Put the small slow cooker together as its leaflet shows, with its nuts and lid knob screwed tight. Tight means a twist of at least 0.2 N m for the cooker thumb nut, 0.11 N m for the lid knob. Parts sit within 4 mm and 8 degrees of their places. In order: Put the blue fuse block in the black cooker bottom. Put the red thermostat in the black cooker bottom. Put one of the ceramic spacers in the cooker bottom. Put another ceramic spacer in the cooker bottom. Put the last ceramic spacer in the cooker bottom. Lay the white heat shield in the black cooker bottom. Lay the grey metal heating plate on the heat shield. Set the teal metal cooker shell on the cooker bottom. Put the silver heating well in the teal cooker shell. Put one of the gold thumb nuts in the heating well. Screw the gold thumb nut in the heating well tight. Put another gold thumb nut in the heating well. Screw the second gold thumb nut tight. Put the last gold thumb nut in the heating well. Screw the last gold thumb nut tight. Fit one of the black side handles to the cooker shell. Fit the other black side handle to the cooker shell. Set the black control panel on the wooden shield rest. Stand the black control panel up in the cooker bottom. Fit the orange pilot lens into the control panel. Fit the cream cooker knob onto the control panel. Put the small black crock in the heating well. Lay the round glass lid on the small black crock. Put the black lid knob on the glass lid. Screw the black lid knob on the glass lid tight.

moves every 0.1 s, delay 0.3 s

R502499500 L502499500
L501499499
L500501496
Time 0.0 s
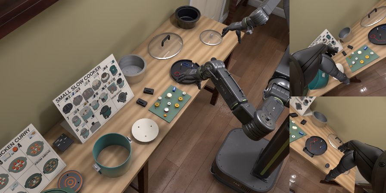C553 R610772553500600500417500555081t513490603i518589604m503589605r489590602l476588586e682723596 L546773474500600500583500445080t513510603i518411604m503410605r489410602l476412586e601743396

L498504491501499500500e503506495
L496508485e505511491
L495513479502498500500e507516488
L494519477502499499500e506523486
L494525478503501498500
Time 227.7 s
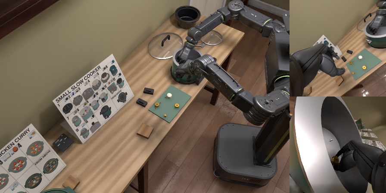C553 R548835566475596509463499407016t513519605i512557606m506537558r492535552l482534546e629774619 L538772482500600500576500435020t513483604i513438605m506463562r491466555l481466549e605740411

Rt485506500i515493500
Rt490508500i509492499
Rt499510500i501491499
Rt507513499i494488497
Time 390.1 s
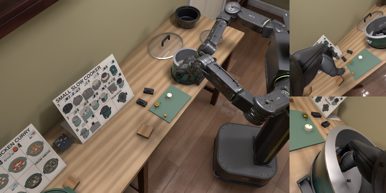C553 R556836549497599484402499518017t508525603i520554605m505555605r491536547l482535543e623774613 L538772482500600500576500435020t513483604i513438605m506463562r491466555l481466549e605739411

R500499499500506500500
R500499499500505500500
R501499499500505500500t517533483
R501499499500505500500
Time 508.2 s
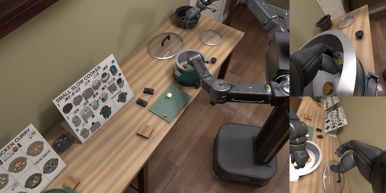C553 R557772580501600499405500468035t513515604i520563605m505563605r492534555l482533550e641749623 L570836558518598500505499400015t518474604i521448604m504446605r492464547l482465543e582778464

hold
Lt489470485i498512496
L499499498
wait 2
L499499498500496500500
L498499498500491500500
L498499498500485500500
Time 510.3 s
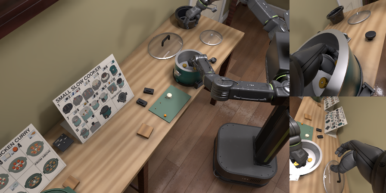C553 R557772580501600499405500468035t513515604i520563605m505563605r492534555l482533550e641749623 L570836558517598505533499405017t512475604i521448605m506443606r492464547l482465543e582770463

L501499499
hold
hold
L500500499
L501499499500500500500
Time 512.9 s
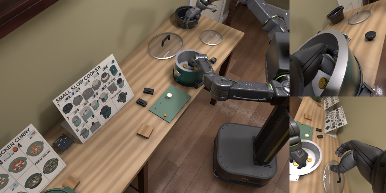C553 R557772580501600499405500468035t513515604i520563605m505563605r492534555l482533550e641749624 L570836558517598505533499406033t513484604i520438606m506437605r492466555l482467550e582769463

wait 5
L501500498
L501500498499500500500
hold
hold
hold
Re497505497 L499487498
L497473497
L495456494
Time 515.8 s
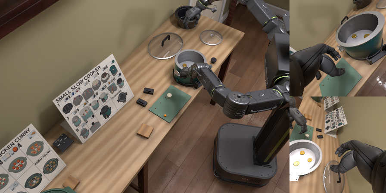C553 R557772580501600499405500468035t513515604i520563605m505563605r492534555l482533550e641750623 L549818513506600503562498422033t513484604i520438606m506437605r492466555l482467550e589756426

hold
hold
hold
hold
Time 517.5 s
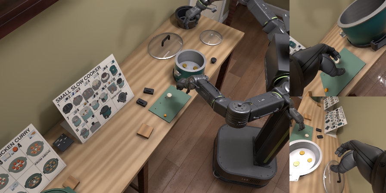C553 R557772579501600499405500469035t513515604i520563605m505563605r492534555l482533550e641750621 L545824504505600502563498423033t513484604i520438606m506437605r492466555l482467550e589760419

B513549473
B515555469
B516561466
B517565463
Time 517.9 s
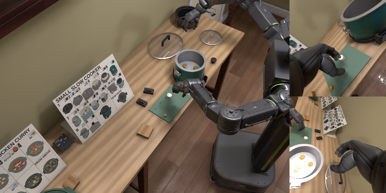C553 R554772571501600499403500475035t513515604i520563605m505563605r492534555l482533550e641750607 L538824497506600502558498419033t513484604i520438606m506437605r492466555l482467550e576760409

B517568462
B518569461
B518569461
B519569461
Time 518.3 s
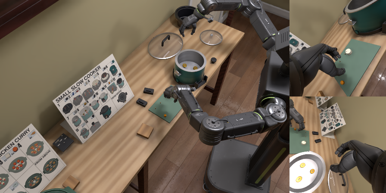C553 R549772560501600499401500486035t513515604i520563605m505563605r492534555l482533550e640750587 L525825488506600501549498413033t513484604i520438606m506437605r492466555l482467550e554760397

B518567462
B517564464
B515559466
B514554469
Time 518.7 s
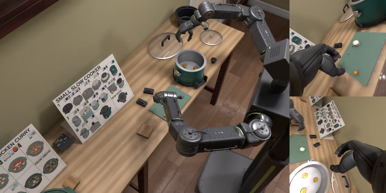C553 R543772548501600499400500497035t513515604i520563605m505563605r492534555l482533550e636750565 L511825479506600501539498408033t513484604i520438606m506437605r492466555l482467550e529760386

B512548473
B510541477
B508533482
B506524487
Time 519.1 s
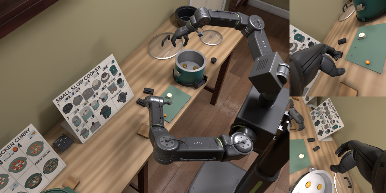C553 R536772539501600499400501507035t513515604i520563605m505563605r492534555l482533550e631750547 L498825474506600500530498405033t513484604i520438606m506437605r492466555l482467550e508760379

B504515491
hold
hold
hold
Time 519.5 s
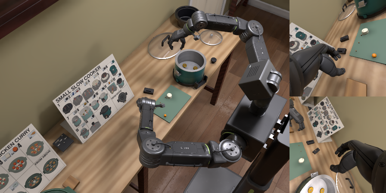C553 R533772535501600499401501511035t513515604i520563605m505563605r492534555l482533550e628750540 L492825471506600500526498403033t513484604i520438606m506437605r492466555l482467550e498760377

hold
hold
hold
hold
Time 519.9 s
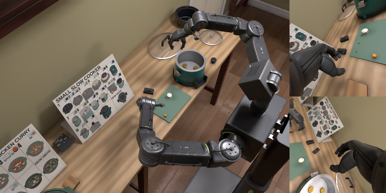C553 R534772536500600499401500511035t513515604i520563605m505563605r492534555l482533550e628750539 L493824472506600500526498403033t513484604i520438606m506437605r492466555l482467550e498760377

hold
hold
R496510497500501500500t500494500i500506500m500506500
R489522494500502500500t500488500i500511500m500512500
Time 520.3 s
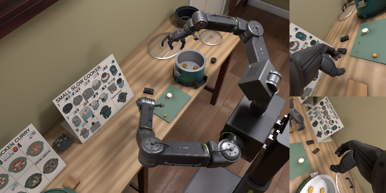C553 R534772536500600499401501511035t513515604i520563605m505563605r492534555l482533550e628750539 L493825472506600500526498403033t513484604i520438606m506437605r492466555l482467550e498760377

R481538491500503500500t500484500i500516500m500516500
R476549489500503500500t500487500i500513500m500513500
R472556487500503500500
R471559486501503501500e474517499
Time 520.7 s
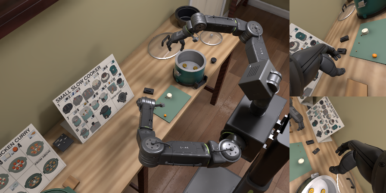C553 R531777535501600499401501513056t513505605i520574605m505574605r492534555l482533550e626752540 L493824472506600500526498403033t513484604i520438606m506437605r492466555l482467550e498760377

R470560485501503501500e471516497
R470560485501503501500
R470560485500504501500
R470560486500504501500
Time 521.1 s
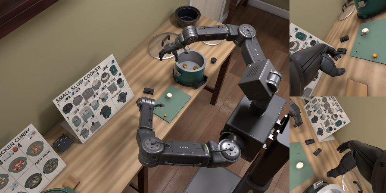C553 R521796531501600500401501516072t513497604i520582605m505581605r492534555l482533550e619757540 L493825472506600500526498403033t513484604i520438606m506437605r492466555l482467550e498760377

R470560486500504501500
R470560486501503501500
R472561486501503501500e463528486
R475559488501503501500e467528485 Le500499502
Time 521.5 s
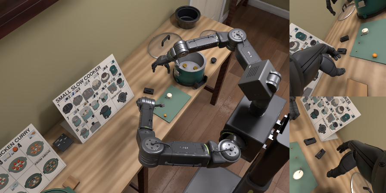C553 R512815527501600499402501520072t513497604i520582605m505581605r492534555l482533550e608764538 L493825472506600500526498403033t513484604i520438606m506437605r492466555l482467550e498761377

R482551491e474526487
R490540495500502501500e484521491
R496525497
hold
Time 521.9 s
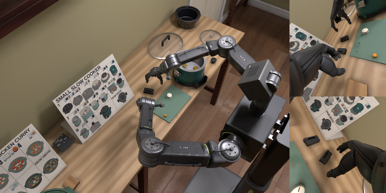C553 R503833523501600500403501523072t513497604i520582605m505581605r492534555l482533550e598773533 L492825472506600500526498403033t513484604i520438606m506437605r492466555l482467550e498760377

hold
hold
hold
hold
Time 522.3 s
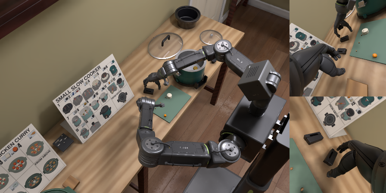C553 R502840522500600500403500524072t513497604i520582605m505581605r492534555l482533550e596776532 L493825472506600500526498403033t513484604i520438606m506437605r492466555l482467550e498760377

hold
R501499500
hold
R501499501
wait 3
R494504499
R487510499501501500500
R484516499
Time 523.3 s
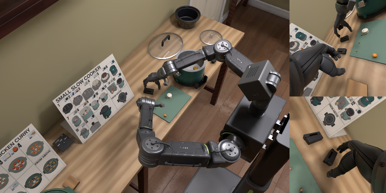C553 R502840523500600500403500524072t513497604i520582605m505581605r492534555l482533550e596776532 L492825472506600500526498403033t513484604i520438606m506437605r492466555l482467550e498760377

R487519500
R493518500
R498516500500500500500
hold
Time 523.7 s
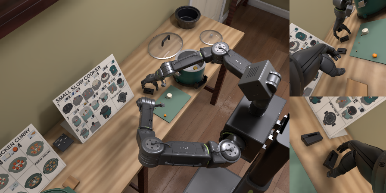C553 R497844523500600500403500525072t513497604i520582605m505581605r492534555l482533550e592779529 L492825472506600500526498403033t513484604i520438606m506437605r492466555l482467550e498760377

R501505500
hold
hold
hold
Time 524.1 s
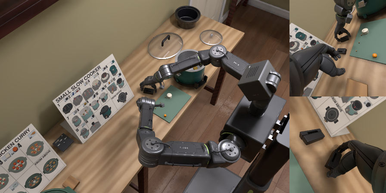C553 R497848523500600500403500525072t513497604i520582605m505581605r492534555l482533550e591781528 L493825472506600500526498403033t513484604i520438606m506437605r492466555l482467550e498760377

Rt500503500i500496500m500497500
Rt500505500i500494500m500495500
Rt500505500i500494500m500495500
Rt500505500i500494500m500495500
Rt500505500i500494500m500495500
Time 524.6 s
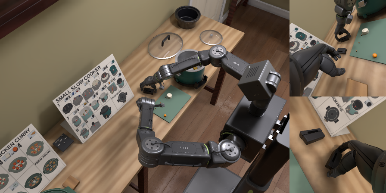C553 R496848523500600500403500525066t513500604i520578605m505579605r492534555l482533550e591781528 L492825472506600500526498403033t513484604i520438606m506437605r492466555l482467550e498760377

Rt500505500i500494500m500495500
Rt499500500i500499500m500495500
Rt500505500i500498500m500498500
Rt501514500i500494500m500496499r500500498l500500498
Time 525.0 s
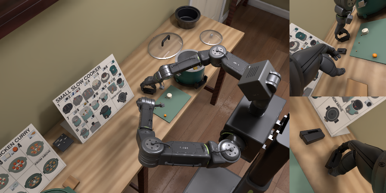C553 R496848523500600500403500525057t513503604i520573605m505573605r492534555l482533550e591781528 L492825472506600500526498403033t513484604i520438606m506437605r492466555l482467550e498760377

Rt501521499i499491500m500493499
Rt501520499i499490500m500492499r500500497
Rt501520499i499489500m500490499l501500498
Rt501520498r500500498
R502497500r500500498l501500498
R504487501r500500498l500500498
R509473504500501500500
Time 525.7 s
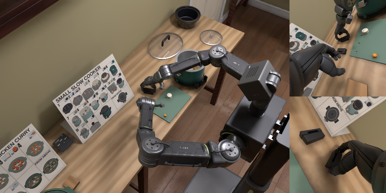C553 R496848523500600500403500525055t513505605i520572605m506573605r492534552l483533547e591781528 L492825472506600500526498403033t513484604i520438606m506437605r492466555l482467550e498760377

R519459509500503500500r500500498l500500498e519476514
R529449515500505500500e528470519
R539446520500506500500e540470522
R545447525500508500500r500501498l500501499e544470521
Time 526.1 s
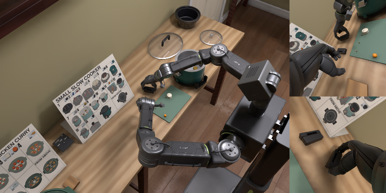C553 R499840524500600500404500526055t513505605i520572605m506573605r492533550l482533544e593778530 L492825472506600500526498403033t513484604i520438606m506437605r492466555l482467550e498760377

R549450527500509500500
R552453529500510499500
R554456530499510499500
R555458532499511499500
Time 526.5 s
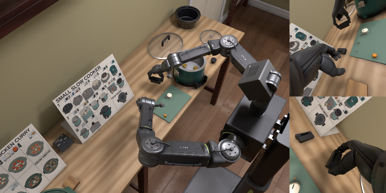C553 R511826531499600501406499533055t513505605i520572605m506573605r492534548l482534543e607768537 L493825472506600500526498403033t513484604i520438606m506437605r492466555l482467550e498760377

R556461533499512499500
R558465534500513499500r500501500l500501500
R559469535500513499500e553492502
R561473536500514499500
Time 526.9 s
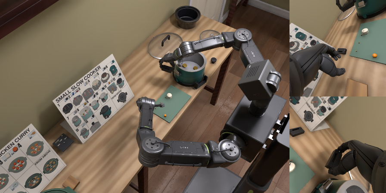C553 R528812541500600500410499544055t513505605i520572605m506573605r492534548l482534543e624763542 L493825472506600500526498403033t513484604i520438606m506437605r492466555l482467550e498760377

R562478537500514499500
R563484537500514499500r499501499
R563491538500514500500
R564497538499513500500
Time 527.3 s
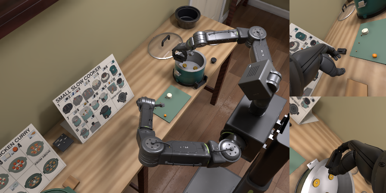C553 R546803553500600501418499557055t513505605i520572605m506573605r492535548l482535543e642762542 L493825472506600500526498403033t513484604i520438606m506437605r492466555l482467550e498760377

R564505537500513499500
R563513536500512499500
R558525532500511499500
R550534527500510499500
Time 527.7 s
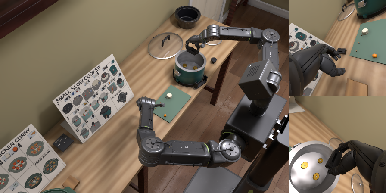C553 R566802565499600500427500568055t513505605i520572605m506573605r491536547l482535543e658766539 L493825472506600500526498403033t513484604i520438606m506437605r492466555l482467550e498760377

R533536515500507499500
R515531505
R504521498500502500500
hold
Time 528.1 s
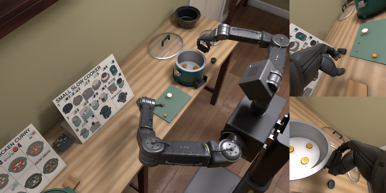C553 R582811574500600500434500576055t513505605i520572605m506573605r491536547l482535543e670770535 L493824472506600500526498403033t513484604i520438606m506437605r492466555l482467550e498760377

hold
hold
hold
hold
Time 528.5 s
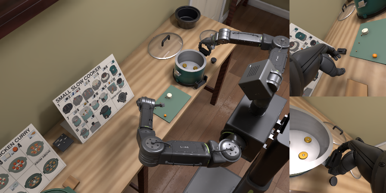C553 R583817574500600500436500577055t513505605i520572605m506573605r491536547l482535543e671771534 L493825472506600500526498403033t513484604i520438606m506437605r492466555l482467550e498760377

hold
hold
R499499498
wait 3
Rt502520498m499491498
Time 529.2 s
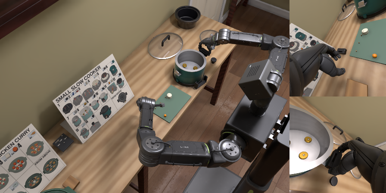C553 R582817574500600500436500577055t513505605i520572605m506573605r491536547l482535543e670771534 L493825472506600500526498403033t513484604i520438606m506437605r492466555l482467550e498760377

hold
hold
R500499499
R499501499501501501500
R499503499
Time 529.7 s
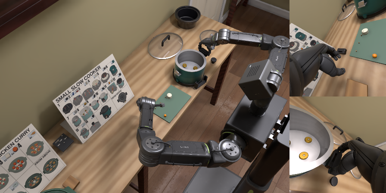C553 R582817574500600500436500577055t514505605i520572605m505573605r491536547l482535543e670771534 L493825472506600500526498403033t513484604i520438606m506437605r492466555l482467550e498760377

R500505499
R500506499500501500500
R500506499
R500506499
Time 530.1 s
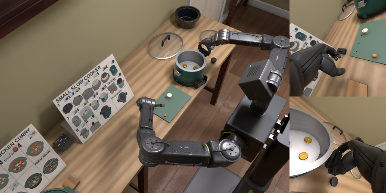C553 R582817574499600500436500577055t514505605i520572605m505573605r491536547l482535543e670771535 L493825472506600500526498403033t513484604i520438606m506437605r492466555l482467550e498760377

R500506499
R500507499
R500499499
hold
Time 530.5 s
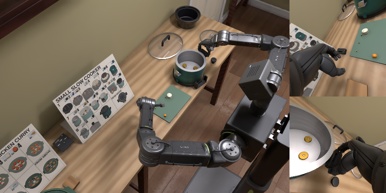C553 R582819574499600500437500578055t513505605i520572605m505573605r491536547l482535543e670772535 L493824472506600500526498403033t513484604i520438606m506437605r492466555l482467550e498760377

hold
Rt500520498m500491499
hold
hold
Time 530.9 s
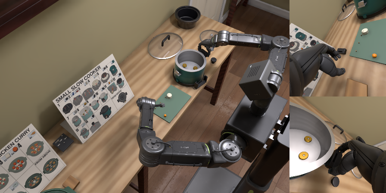C553 R582819574500600500437500578055t513505604i520572605m505573605r491536547l482535543e670772535 L493825472506600500526498403033t513484604i520438606m506437605r492466555l482467550e498760377

R501497498
R501495499
hold
hold
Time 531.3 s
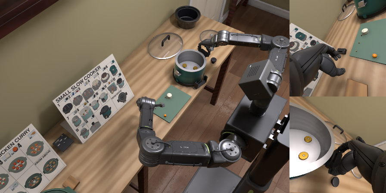C553 R582819574500600500437500578055t513505604i520572605m505573605r491536547l482535543e670772535 L493825472506600500526498403033t513484604i520438606m506437605r492466555l482467550e498760377

hold
R500498498
hold
hold
